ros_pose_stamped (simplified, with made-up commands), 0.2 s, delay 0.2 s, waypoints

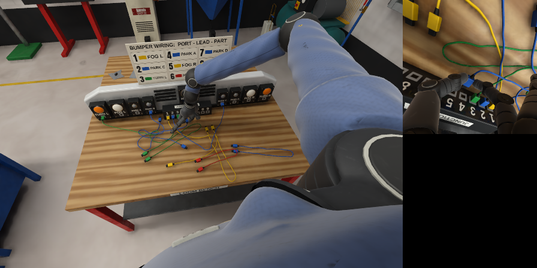R 802 -347 907, 23 2 -97, -13 99 -1, 64, tips 0 -15 174, 15 126 155, -15 17 178. Base. Head -30 53. Camera 122 -46 1752, 52 -30 -80, -51 -86 0
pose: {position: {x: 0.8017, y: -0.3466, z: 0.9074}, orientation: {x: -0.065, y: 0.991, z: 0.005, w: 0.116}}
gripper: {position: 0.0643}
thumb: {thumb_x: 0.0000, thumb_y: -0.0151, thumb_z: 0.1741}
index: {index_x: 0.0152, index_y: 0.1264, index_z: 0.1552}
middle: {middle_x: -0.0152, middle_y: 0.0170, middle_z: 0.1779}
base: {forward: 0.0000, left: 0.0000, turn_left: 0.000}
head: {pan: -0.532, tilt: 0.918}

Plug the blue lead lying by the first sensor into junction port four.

pose: {position: {x: 0.8092, y: -0.3502, z: 0.9026}, orientation: {x: -0.064, y: 0.991, z: 0.005, w: 0.119}}
gripper: {position: 0.0485}
thumb: {thumb_x: 0.0000, thumb_y: -0.0099, thumb_z: 0.1719}
index: {index_x: 0.0152, index_y: 0.1254, index_z: 0.1562}
middle: {middle_x: -0.0152, middle_y: 0.0063, middle_z: 0.1738}
